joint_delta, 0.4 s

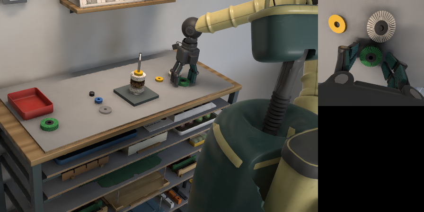R joints 142 29 34 107 -49 -61 44, 709 -174 30, 0 0 -100, 0 -100 0, 74. Torso joints 456. Camera -475 658 756, 73 -45 -52, -46 -88 12

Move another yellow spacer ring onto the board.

R520502507490518474489500
